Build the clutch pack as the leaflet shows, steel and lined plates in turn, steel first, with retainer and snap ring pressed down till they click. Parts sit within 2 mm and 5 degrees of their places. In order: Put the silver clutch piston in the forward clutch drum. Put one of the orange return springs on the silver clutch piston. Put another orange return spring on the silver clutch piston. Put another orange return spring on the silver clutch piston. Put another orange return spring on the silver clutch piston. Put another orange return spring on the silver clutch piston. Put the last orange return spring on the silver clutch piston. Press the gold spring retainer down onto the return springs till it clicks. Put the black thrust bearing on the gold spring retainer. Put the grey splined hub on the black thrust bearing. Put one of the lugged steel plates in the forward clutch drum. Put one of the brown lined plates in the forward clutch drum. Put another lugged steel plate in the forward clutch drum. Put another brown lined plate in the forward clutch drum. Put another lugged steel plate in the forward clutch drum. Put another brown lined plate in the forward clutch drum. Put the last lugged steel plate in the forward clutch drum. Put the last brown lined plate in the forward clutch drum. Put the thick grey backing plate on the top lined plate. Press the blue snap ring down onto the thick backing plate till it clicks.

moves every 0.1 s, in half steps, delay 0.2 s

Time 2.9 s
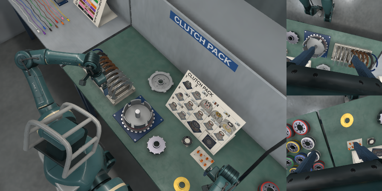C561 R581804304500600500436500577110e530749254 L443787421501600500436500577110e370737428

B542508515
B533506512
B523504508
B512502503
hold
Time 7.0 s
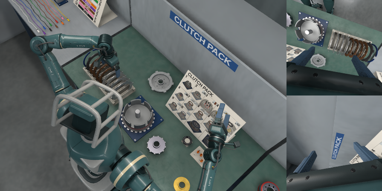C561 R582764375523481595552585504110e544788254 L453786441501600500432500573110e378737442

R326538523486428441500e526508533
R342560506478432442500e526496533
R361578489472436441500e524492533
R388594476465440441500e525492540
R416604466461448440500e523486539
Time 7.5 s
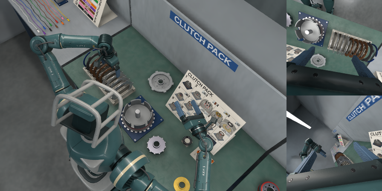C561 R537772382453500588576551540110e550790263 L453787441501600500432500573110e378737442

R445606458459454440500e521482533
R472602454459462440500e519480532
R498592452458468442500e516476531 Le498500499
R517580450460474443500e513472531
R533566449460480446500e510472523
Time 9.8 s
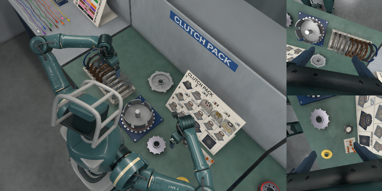C561 R543814352500600500578500563110e558774280 L453787441501600500432500573110e378736442

L491494522502492492500e477512497
L488492528501490489500e471514494
L484492530500488487500e463520494
L482490536501486485500e459528497
L480492539500484482500e456536498
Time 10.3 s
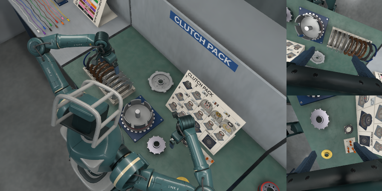C561 R543814352500600500578500563110e558774280 L451785447508600501427505569110e371740441

L480494544499484479500e454544498
L479496545500484478500e454550498
L481500546499486477500e457554500
L483504545498486474500e461564505
L489508544498488474500e467572508
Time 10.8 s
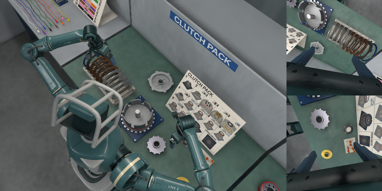C561 R543814352500600500578500563110e558774280 L446783458526597503421519558110e360753441

L495512540496490473500e477574510
L505516539495492475500e486582518
L516518535495494475500e496580521
L530520529495498475500e510578525
L544518520495502475500e523578530
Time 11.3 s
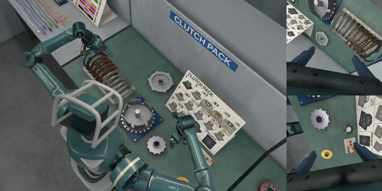C561 R543814352500600500578500563110e558774280 L444786468548588503423541549110e354773445

Re499500502 L556518513496506478500e538576535
L567516505494510481500e553566541
L578514493494512486500e562554541
Re498494499 L583520482490514493500e572542539
R501500498 L584522472488516501500e581528540
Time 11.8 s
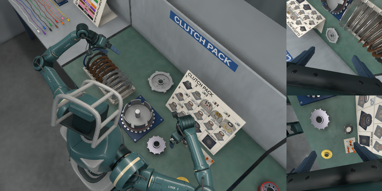C561 R543814352500600500578500563110e558774280 L458791472565576495436558550110e365791454

L583526462489518508500e583512536
L575530455490516515500e583502531
L568530452492516520500e583490527
L559528452494516524500e583478523
L551526454500514527500e577472517
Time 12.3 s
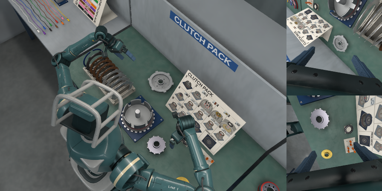C561 R543814352500600500578500563110e557773280 L480798463558579479440559554110e388794463

L544522458503512529500e577464513
L537518463508510529500e572458508
Re500500500 L530516468510508528500e566456503
L524512476513506527500e562454498
L518510482514504525500e552452495
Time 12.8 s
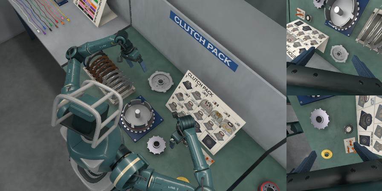C561 R543814352500600500578500563110e557773280 L492804452533591475433541562110e407785466

L514506487517502524500e547454493
L511504492518502523500e541454490
L507502495517500520500e535458489
L504498500515498515500e531462489
L502498501514498512500
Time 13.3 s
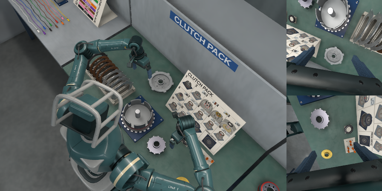C561 R543814352500600500578500563110e557774280 L496806448511599488428516568110e420773464

L501498503512498511500e521476490
L501498503509498509500
L501496503506500505500e508480493
L499498502504500502500
L500498500502500501500
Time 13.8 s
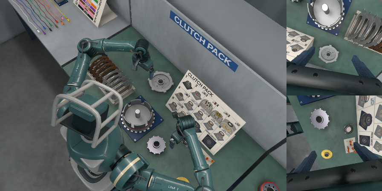C561 R543814352500600500578500563110e557774280 L497805449501600499426501567110e424767462

hold
hold
L504504502500500500460
L514524512500500500460
L527546521500500500460
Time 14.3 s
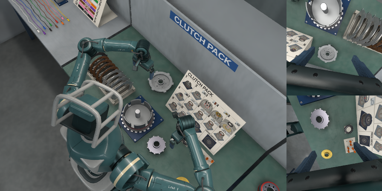C561 R543814352500600500578500563110e557774280 L497805449500600500426500567109e424766462

L538568531500500500462
L546578537
L550584539
L551584540
L551586540
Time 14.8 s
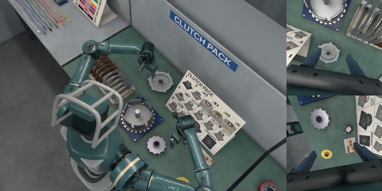C561 R543814352500600500578500563110e557774280 L505820456500600500426500567064e432774461

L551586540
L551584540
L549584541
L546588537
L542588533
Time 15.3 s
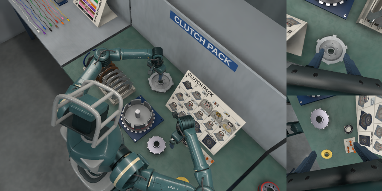C561 R543814352500600500578500563110e557774280 L519842467499600500426500567058e446785456

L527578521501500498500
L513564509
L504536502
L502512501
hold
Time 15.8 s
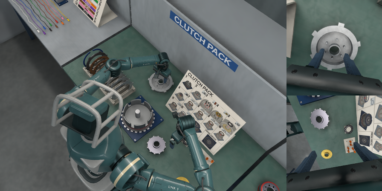C561 R543814352500600500578500563110e557774280 L526862472500600500426500567058e456795448

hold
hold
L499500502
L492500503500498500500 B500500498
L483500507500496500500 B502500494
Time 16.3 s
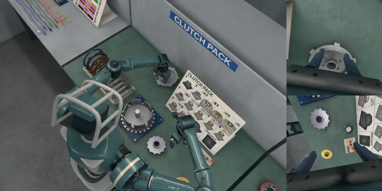C561 R543814352500600500578500563110e557774280 L526863472500600500426500567058e456795448

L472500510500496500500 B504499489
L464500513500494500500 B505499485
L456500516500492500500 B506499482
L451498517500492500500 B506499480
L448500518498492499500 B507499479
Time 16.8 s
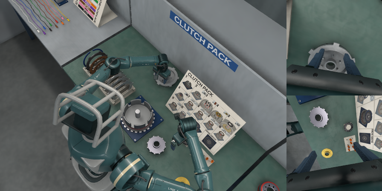C561 R545814349500600500580500560110e556774276 L525863473500600500426500567058e453795455

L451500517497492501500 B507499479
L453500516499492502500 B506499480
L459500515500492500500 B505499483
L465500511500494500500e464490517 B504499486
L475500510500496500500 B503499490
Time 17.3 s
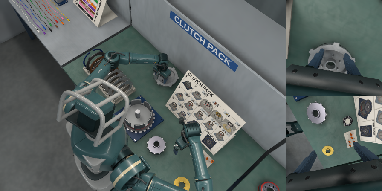C561 R548814343500600500584500554110e554774269 L525863473500600500426500567058e452794464

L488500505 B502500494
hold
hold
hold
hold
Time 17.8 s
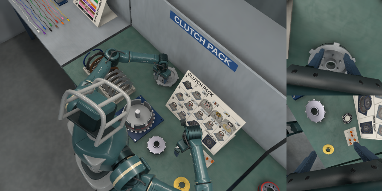C561 R549814341500600500585500552110e554774267 L526863473500600500426500567058e452792466

L520500522
L539500543
L549500550500502500500
L542500544
L525500526
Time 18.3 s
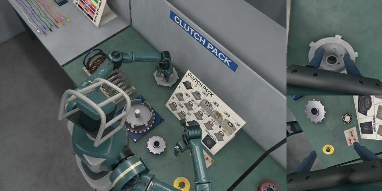C561 R549814341500600500585500552110e554774267 L532863480500600500426500567058e460794461

L508500511
hold
L502500501
hold
hold
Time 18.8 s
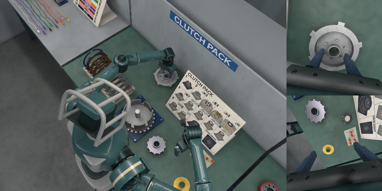C561 R549814341500600500585500552110e554774267 L535862483500600500426500568058e465795457

L500514500
L500528500
L498534499
L499528502
L500518500
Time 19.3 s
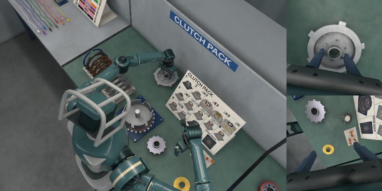C561 R549814341500600500585500552110e554774267 L535867483500600500426500568058e466797456

hold
hold
hold
L500500500500500500460
L500500500500500500460
L500500500500500500460
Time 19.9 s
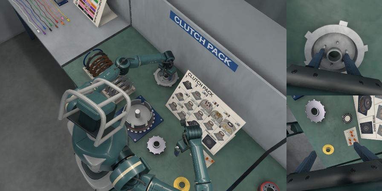C561 R549814341500600500585500552110e554774267 L535869483500600500426500568058e467798455

L500500500500500500460
L500500500500500500490
L500500500500500500490
L500500500500500500490
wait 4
L500468500
L497436496
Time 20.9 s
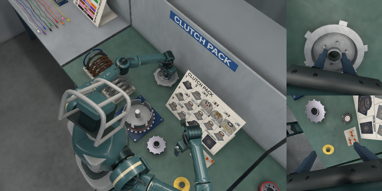C561 R549814341500600500585500552110e554774267 L535869483500600500426500568042e467798456

L487410477500496500500
L469408450500492500500
L454424427500490500500
L446444413500488500500
L442456407499486502500
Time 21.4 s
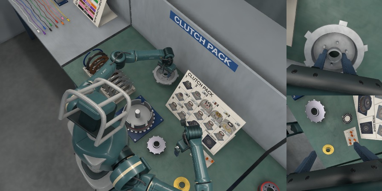C561 R549814341500600500585500552110e554774267 L531853476500600501424500565042e455788464

L442456407500486500500
L440460406498486499500
L440466406498486499500e462480512
L440476403499486502500e474482507
L440484403499486502500e482486504
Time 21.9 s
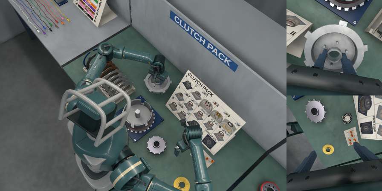C561 R549814341500600500585500552110e554774267 L516843452501600501416500555042e442783470

L438492403499486502500e484494505
L438496403498486499500e496496500
L439500401500486500500e508498497
L441500404500486500500e516496495
L450498418498488499500
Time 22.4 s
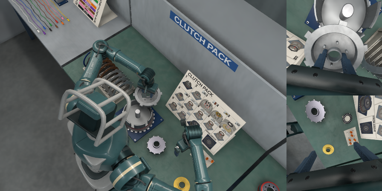C561 R549814341500600500585500552110e554773267 L500841427500600501410500544042e439781470

L459498436497490501500
L479496462
L492498485
hold
hold
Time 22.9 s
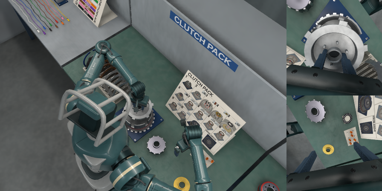C561 R549814341500600500585500552110e554774267 L490842411500600500407500536042e443781469

L493502487
L488508476
L489516478
L496520491
L500528500
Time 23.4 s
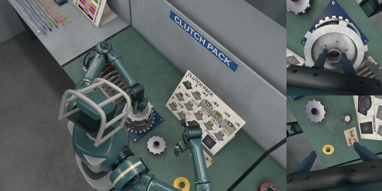C561 R549814341500600500585500552110e554774267 L488844408500600500407500536042e445782469

L500532500
L500534500
L500534500
L500534500
L500534500
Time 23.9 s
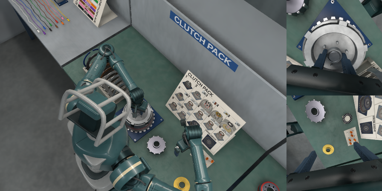C561 R549814341500600500585500552110e554774267 L488852408500600500407500536042e445788469

L498528499
L498520499
L500510500e504500497
Le504496497
L500496500
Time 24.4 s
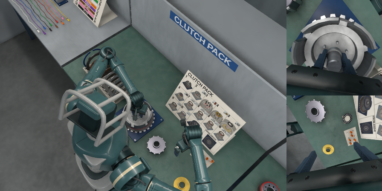C561 R549814341500600500585500552110e554774267 L488861408500600500407500536042e446791468

hold
L500500500500500500517
hold
hold
hold
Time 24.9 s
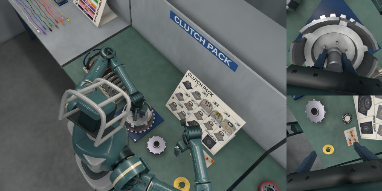C561 R549814341500600500585500552110e554774267 L488861408500600500407501536049e446791468

hold
hold
R520522501500498500460 L498470499
R542546501500496500460 L500438500
R558566501500492500460 L501410503500498500500
R567576501500492500460 L498398508502496501500
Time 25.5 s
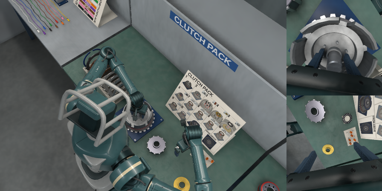C561 R552817341500600500585500553103e554776267 L488857408500600500407500536059e445788469

R571580503500492500500 L495396522502488501500e471442508
R573580502500492500500 L491406538500478500500e453444507
R572580504501490498500 L487426556500470500500e435462512
R571578503501490498500 L486446567500466500500
R562566503 L486464571500462500500
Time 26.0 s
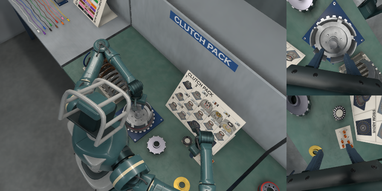C561 R570837342499600500581501559059e555783269 L487832413501600500403501525059e435775471

R546552502500496500500 L486478571499462502500
R526528502501496498500 L486488571499462502500
L486492571502462501500
L486494571502462501500
L486494571502462501500
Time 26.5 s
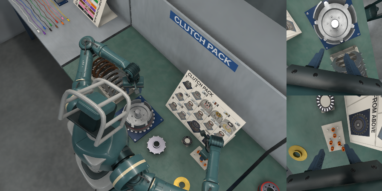C561 R582851342500600500578500563058e557786272 L483824432500600500400500491059e418776472

R500500500 L486494571500462500500
L486494571500462500500
L486494571502462501500
L486494571502462501500
L486494571503464499500
